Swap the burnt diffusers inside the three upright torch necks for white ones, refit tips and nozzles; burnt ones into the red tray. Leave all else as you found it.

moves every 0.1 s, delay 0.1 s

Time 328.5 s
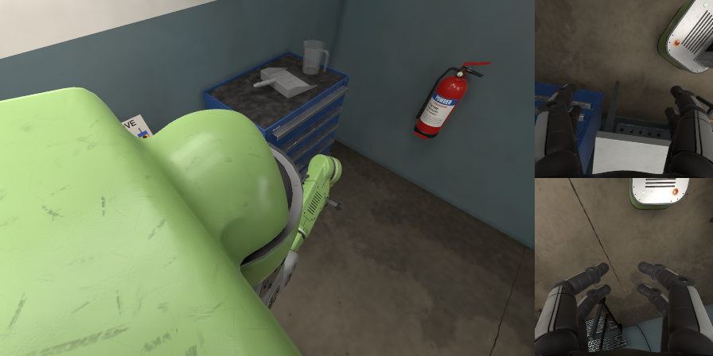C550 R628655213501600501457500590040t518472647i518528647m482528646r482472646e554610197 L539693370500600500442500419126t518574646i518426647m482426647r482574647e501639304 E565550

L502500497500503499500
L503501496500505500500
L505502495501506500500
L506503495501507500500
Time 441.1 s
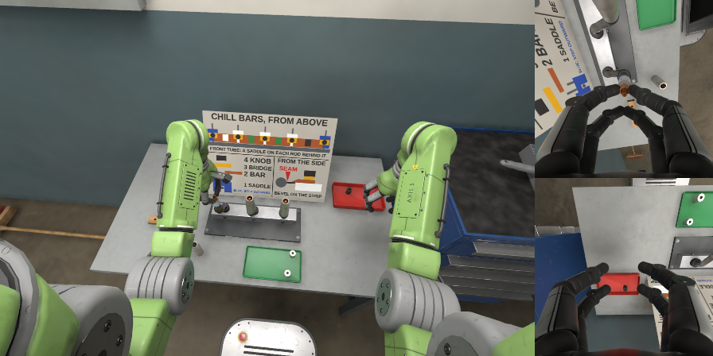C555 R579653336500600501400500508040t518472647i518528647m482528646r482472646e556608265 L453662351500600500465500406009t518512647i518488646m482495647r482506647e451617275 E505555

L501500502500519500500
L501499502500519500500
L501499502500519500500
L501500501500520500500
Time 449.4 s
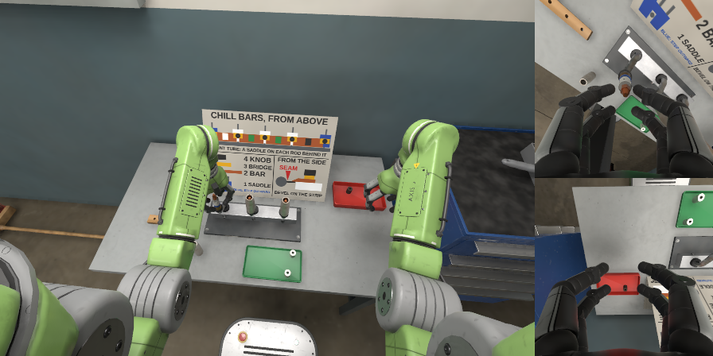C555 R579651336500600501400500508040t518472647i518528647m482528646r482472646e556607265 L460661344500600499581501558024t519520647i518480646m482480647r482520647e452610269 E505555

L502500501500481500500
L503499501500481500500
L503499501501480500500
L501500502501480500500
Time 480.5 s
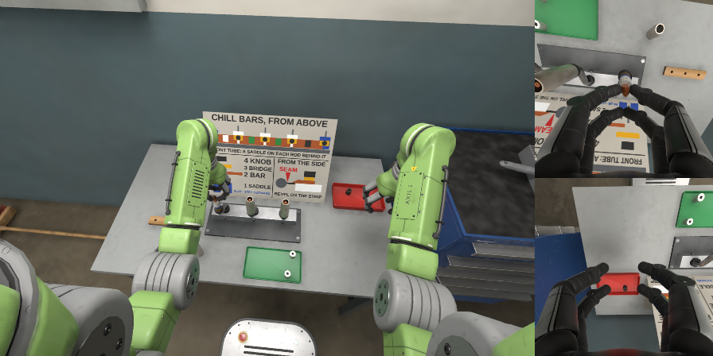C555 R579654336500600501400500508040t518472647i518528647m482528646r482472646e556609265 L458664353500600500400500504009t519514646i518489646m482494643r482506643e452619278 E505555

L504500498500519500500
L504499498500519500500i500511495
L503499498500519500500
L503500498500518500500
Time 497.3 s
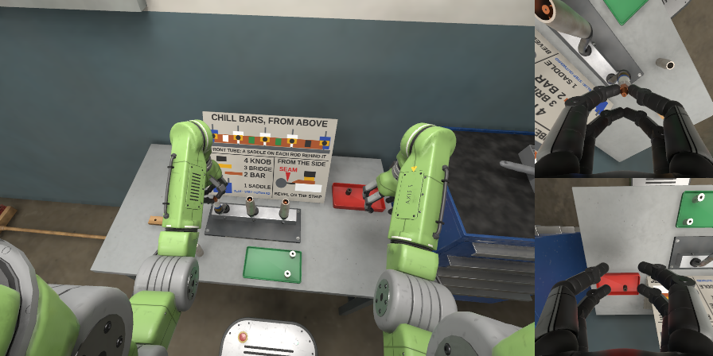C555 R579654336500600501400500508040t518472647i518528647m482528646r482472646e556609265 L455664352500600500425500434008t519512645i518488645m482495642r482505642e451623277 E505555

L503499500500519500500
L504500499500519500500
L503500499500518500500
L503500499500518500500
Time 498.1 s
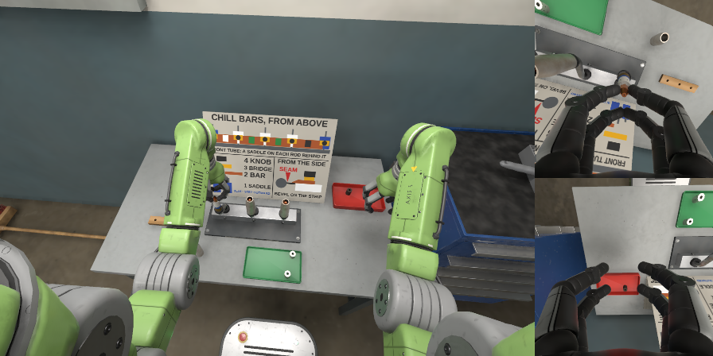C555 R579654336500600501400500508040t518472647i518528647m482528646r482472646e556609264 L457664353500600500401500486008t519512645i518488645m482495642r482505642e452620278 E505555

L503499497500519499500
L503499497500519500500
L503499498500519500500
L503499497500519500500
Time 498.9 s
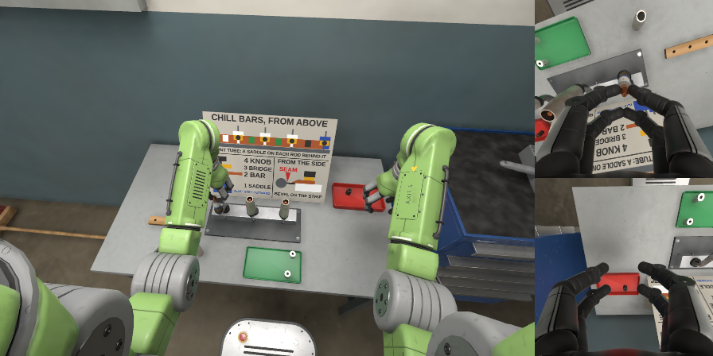C555 R579654336500600501400500508040t518472647i518528647m482528646r482472646e556609264 L460664352500600500410500543008t519512645i518488645m482495642r482505642e452618277 E505555

L502499496500519500500
L502499496500519500500
L502499496500519500500
L502499496500518500500
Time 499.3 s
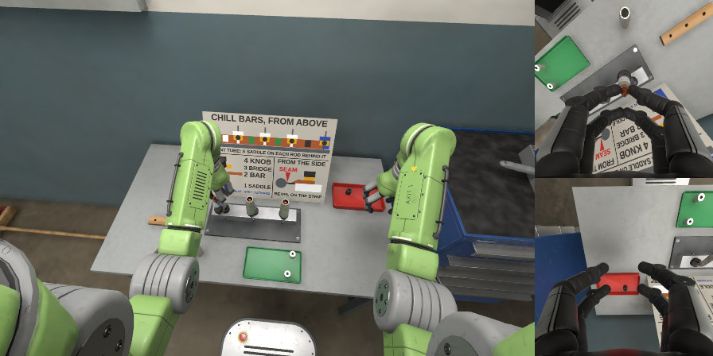C555 R579654336500600501400500508040t518472647i518528647m482528646r482472646e556609264 L461664351500600500426500567008t519512645i518488645m482495642r482505642e453617276 E505555

L502499495500518500500
L502499495500519500500
L501499495500519500500
L501499495500519500500
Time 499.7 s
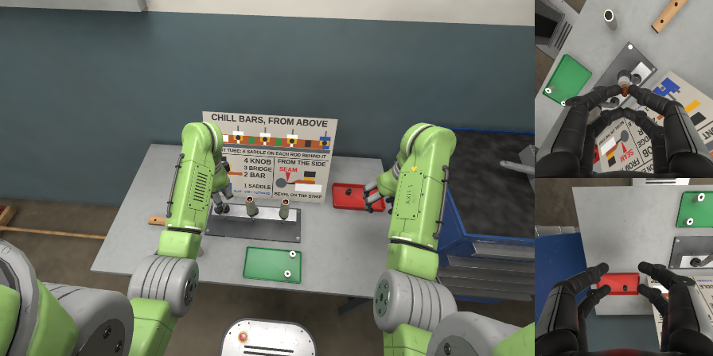C555 R579654336500600501400500508040t518472647i518528647m482528646r482472646e556609264 L462664350500600500448500585008t519513645i518489645m482495642r482505642e453616274 E505555

L501499495500519500500
L500499495499518500500
L500500495499518500500
L500500495500519500500
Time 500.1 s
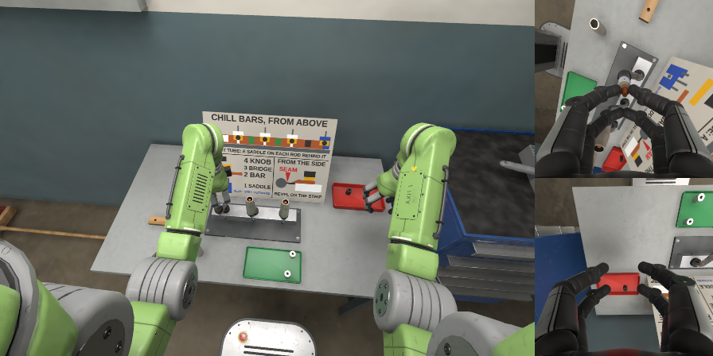C555 R579654336500600501400500508040t518472647i518528647m482528646r482472646e556609264 L462664349500600500475500597008t519513645i518489645m482495642r482505642e453615273 E505555

L499499494500519500500
L499500494500519500500
L499500495500518500500i500520490
L499499495500518500500
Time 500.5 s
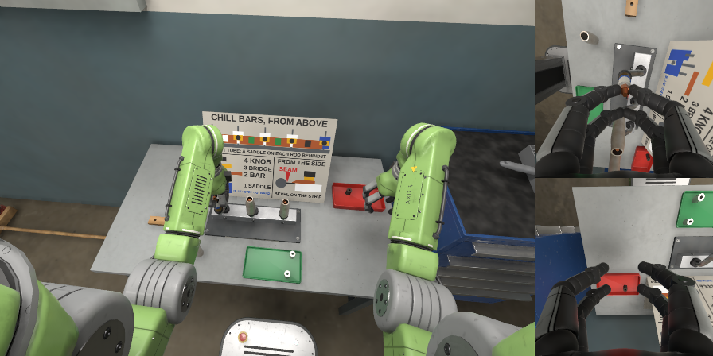C555 R579654336500600501400500508040t518472647i518528647m482528646r482472646e556609264 L462664347500600500504500600008t519513646i518489645m482495642r482505642e452613272 E505555

L498499495500519500500e500501498
L498500495500519500500e500503499
L498500495500518500500
L498500496500518500500
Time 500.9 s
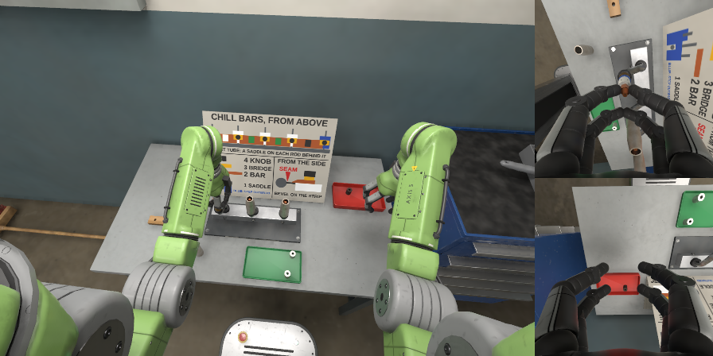C555 R579653336500600501400500508040t518472647i518528647m482528646r482472646e556609264 L462663346500600500532500595008t519513646i518489645m482495642r482505642e452613270 E505555

L498500496500519500500e500502500
L497500496500519501500e500503500
L497500497500519501500
L497500497500519500500
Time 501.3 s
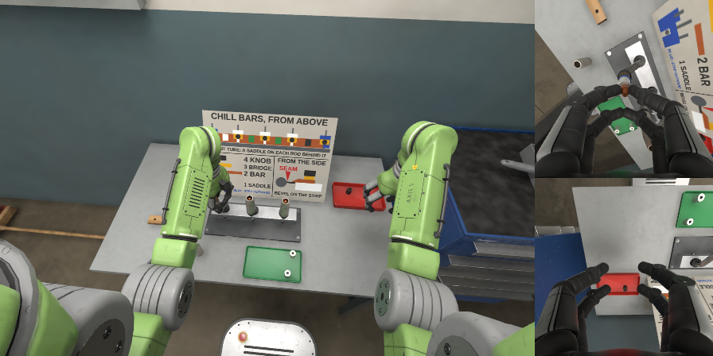C555 R579652336500600501400500508040t518472647i518528647m482528646r482472646e556609265 L461663345500600500558500581008t519513646i518489645m482495642r482505642e452613270 E505555

Re500499501 L496499497500519500500e499502500
L496499497500518500500e499502501
L496499497500518500500e499500500
L496500497500519500500e499499499
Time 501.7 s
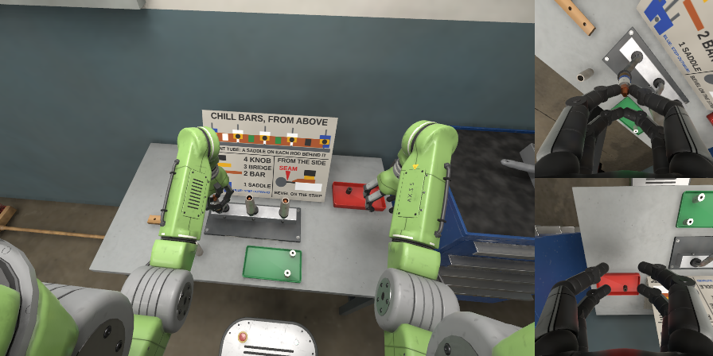C555 R579652336500600501400500508040t518472647i518528647m482528646r482472646e556608265 L460662345500600500579500561008t519513646i518489645m482495642r482505642e452613269 E505555

Re500499501 L496500497500519500500e499502500
L496500497500519500500e500502501
L496500498500518500500
L496500498500518500500
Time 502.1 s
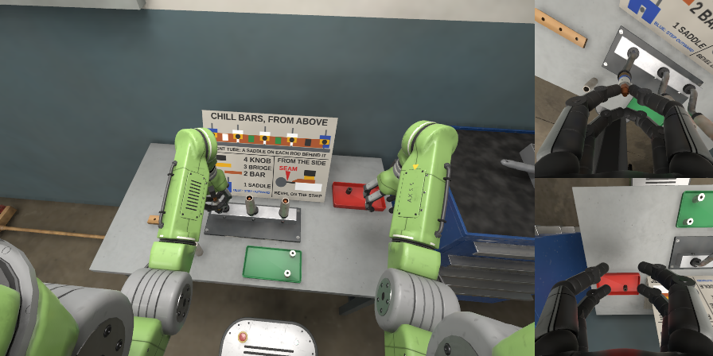C555 R579652336500600501400500508040t518472647i518528647m482528646r482472646e556608265 L459663344500600500593500536008t519513645i518489645m482495642r482505642e451613268 E505555

L496500498500515500500
L497500499500510500500
L498500499500505500500
hold
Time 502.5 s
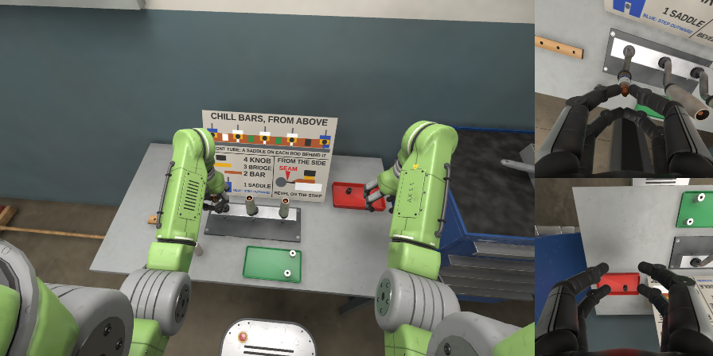C555 R579652336500600501400500508040t518472647i518528647m482528646r482472646e556608265 L458663344500600500599500514008t519513645i518489645m482495642r482505642e451612268 E505555

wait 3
Lt500491496i500510496m500508496r500493496
Lt500499500i500501500m500501500r500499500
Lt500501500i500499500m500499500r500501500
Lt500501500i500499500m500498500r500501500
Lt500502500i500498500m500498500r500502500
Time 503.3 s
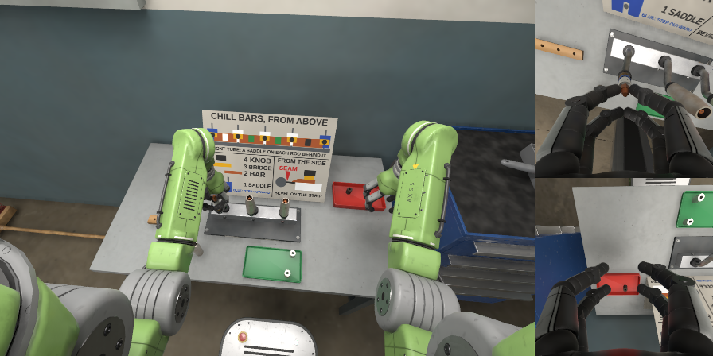C555 R579652336500600501400500508040t518472647i518528647m482528646r482472646e556608265 L457663344500600500599500513011t519515646i518488645m482493643r482507643e451612268 E505555

Lt500502500i500497500m500498500r500502500
Lt500503499i500497500m500497500r500503500
Lm500498500r500502500
Lt500501500i500497500m500495501r500505501
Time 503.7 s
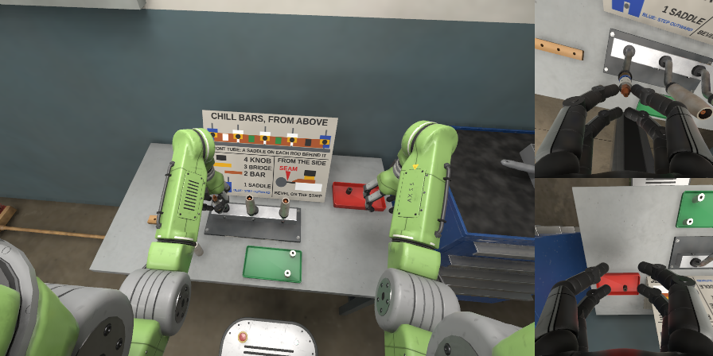C555 R579652336500600501400500508040t518472647i518528647m482528646r482472646e556608265 L457663344500600500599500513017t519517646i518485645m482491643r482509643e451612268 E505555

Lt500501501i500497501m500493502r500507502
L500499499500498500500i500497501m500493503r500508503
L501499499500494500500m500494502
L502499499500489500500r500504501
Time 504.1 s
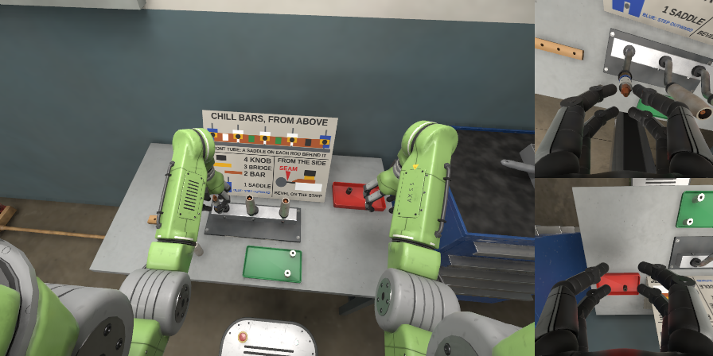C555 R579652336500600501400500508040t518472647i518528647m482528646r482472646e556608265 L457663344500600500599500514022t519519646i518482646m482484645r482516645e451612268 E505555

L502499499500485500500i500499501r500502501
L503499500500482500500
L503500500500481500500i500499500
L502500500500481500500m500499501
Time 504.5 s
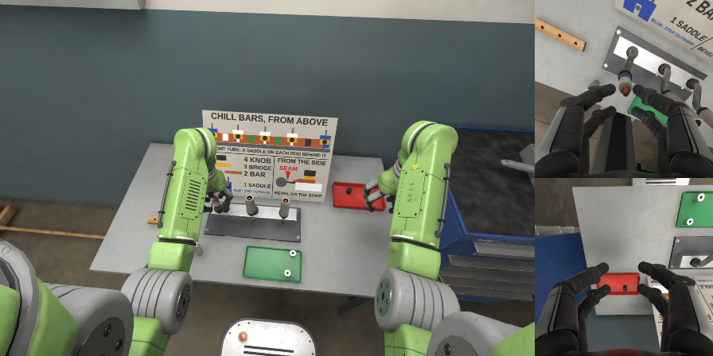C555 R579652336500600501400500508040t518472647i518528647m482528646r482472646e556608265 L459663344500600500594500535023t519519646i518480647m482481646r482520647e452613268 E505555

L502499500500481500500
L502499500500481500500
L502499501500481500500
L502500501500481500500
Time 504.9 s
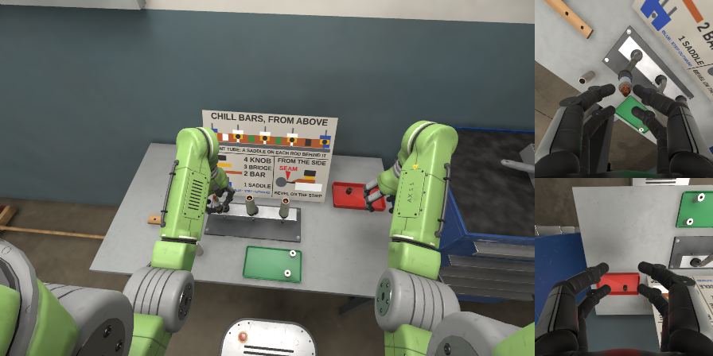C555 R579652336500600501400500508040t518472647i518528647m482528646r482472646e556608265 L460663344500600500580500560024t519520646i518480646m482480647r482520647e452615269 E505555

L502500501500481500500
L502500501500481500500
L502499501500481500500
L502500501500481500500
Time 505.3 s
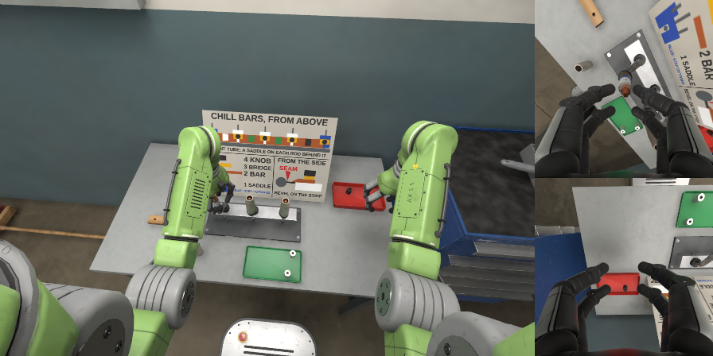C555 R579652336500600501400500508040t518472647i518528647m482528646r482472646e556608265 L461663345500600500559500581024t519520646i518480646m482480647r482520647e452616271 E505555

L501499502500482500500
L501499502500481500500
L501500501500481500500
L501500501500481500500
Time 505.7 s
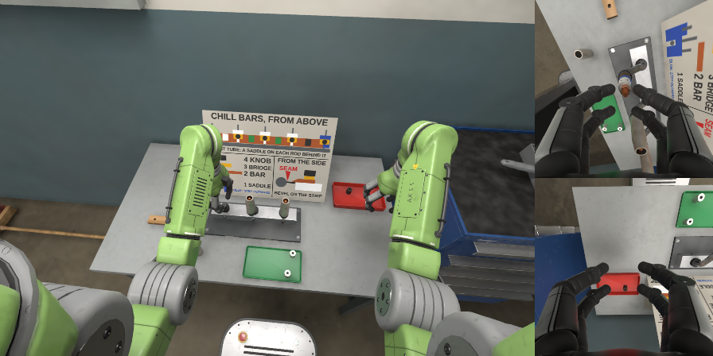C555 R579652336500600501400500508040t518472647i518528647m482528646r482472646e556608265 L462663346500600499533501594024t519520646i518480646m482480647r482520647e453618272 E505555

L500499502501481500500
L500499502501481500500
L500499502500481500500
L499499502500482500500
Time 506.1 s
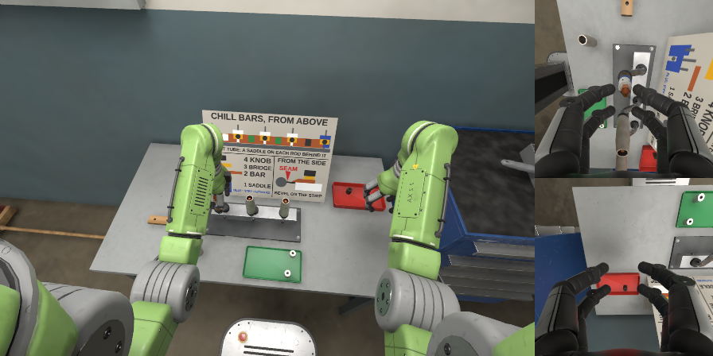C555 R579652336500600501400500508040t518472647i518528647m482528646r482472646e556608265 L462663348500600500504500600024t519520646i518480646m482480647r482520647e453619273 E505555

L499499502500482500500
L499500502500481500500
L499500502500481500500
L499499502500481500500
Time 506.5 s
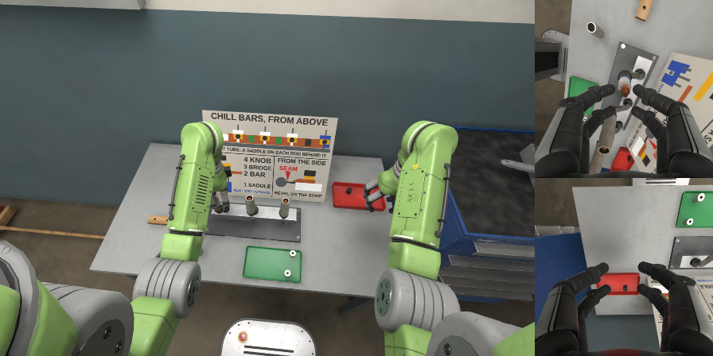C555 R579652336500600501400500508040t518472647i518528647m482528646r482472646e556608265 L462663349500600500476500597024t519520646i518480646m482480647r482520647e453620275 E505555

L499499502500481500500
L498500501500481500500
L498499502500481500500
L498499502500481500500
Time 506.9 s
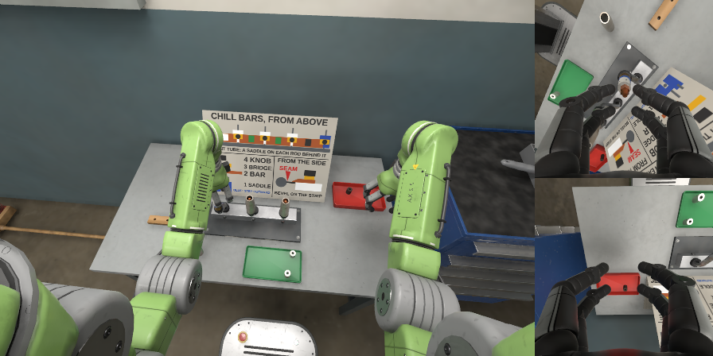C555 R579652336500600501400500508040t518472647i518528647m482528646r482472646e556608265 L461663350500600500449500586024t519520646i518480646m482480647r482520647e453622277 E505555

L498499501500482500500
L498499501500482500500
L498499501500481500500
L497499501500481500500
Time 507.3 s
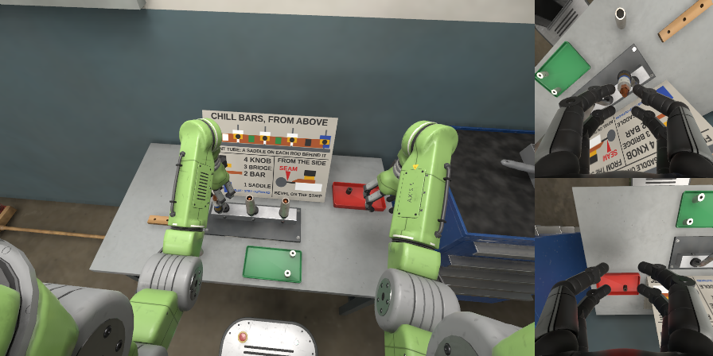C555 R579652336500600501400500508040t518472647i518528647m482528646r482472646e556608265 L461663351500600499427501568024t519520646i518480646m482480647r482520647e453623278 E505555

L496500501500481500500
L497500501500481500500e499499501
L497499501501481500500e499496500
L497499500500481500500e499497500
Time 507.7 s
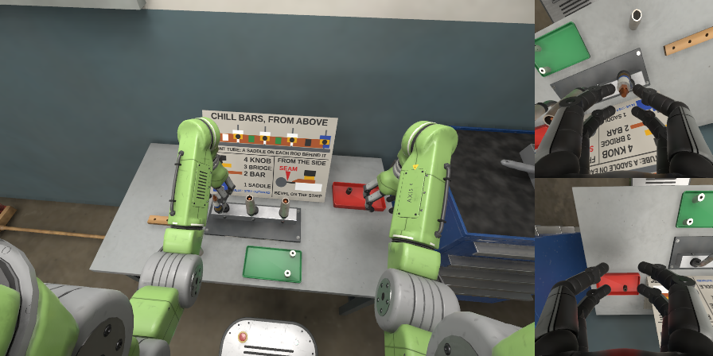C555 R579653336500600501400500508040t518472647i518528647m482528646r482472646e556608265 L460663352500600499410500544024t519520646i518480646m482480647r482520647e453624279 E505555

L497500499500481500500
L497499499500481500500
L497499500500482500500
L497500500500482500500
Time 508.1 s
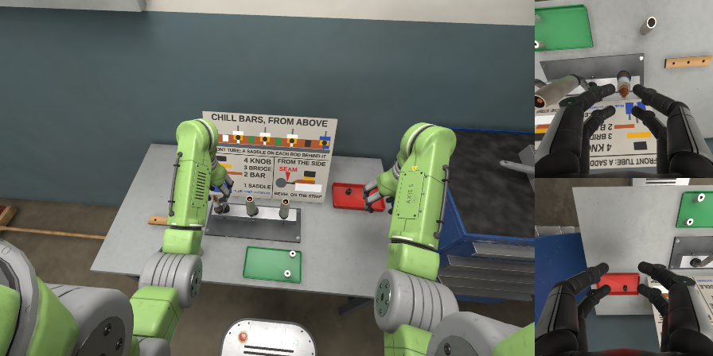C555 R579653336500600501400500508040t518472647i518528647m482528646r482472646e556608265 L458664353500600500401500516024t519520646i518480646m482480647r482520647e452624279 E505555

L497500499500481500500
L497499498500481500500
L496499498500481500500
L496499499500481500500
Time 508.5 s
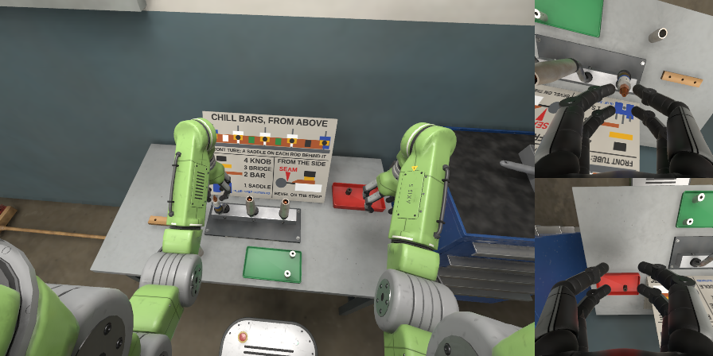C555 R579653336500600501400500508040t518472647i518528647m482528646r482472646e556608264 L457664353500600500401500487024t519520646i518480646m482480647r482520647e452626279 E505555

L497500499500481500500
L497500498500481500500
L497499498500481500500
L498498498500482500500
